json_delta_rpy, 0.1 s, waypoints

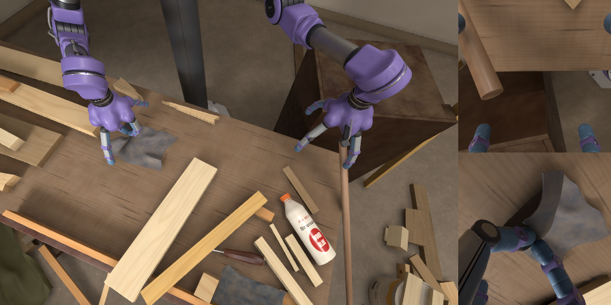R 431 -349 834, 0 0 -100, 66 75 0, 0, tips 0 -12 176, 128 0 172, 0 7 173, -117 0 177. L 736 258 892, 0 0 -100, 0 -100 0, 195, tips 0 110 179, 110 0 179, 0 -110 179, -110 0 179. Camera 922 -193 1500, -38 19 -90, 40 92 3

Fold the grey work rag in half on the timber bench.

{"right": {"position": {"x": 24.0, "y": 28.5, "z": -4.0}, "rotation": {"roll": -0.4, "pitch": 0.1, "yaw": 0.0}, "thumb": {"thumb_x": 0.0, "thumb_y": 18.4, "thumb_z": -12.1}, "index": {"index_x": -0.3, "index_y": 0.0, "index_z": 0.2}, "middle": {"middle_x": 0.0, "middle_y": -22.8, "middle_z": -16.8}, "ring": {"ring_x": 0.4, "ring_y": 0.0, "ring_z": 0.2}}, "left": {"position": {"x": 0.1, "y": 0.1, "z": 0.0}, "rotation": {"roll": -0.1, "pitch": 0.0, "yaw": 0.0}}}
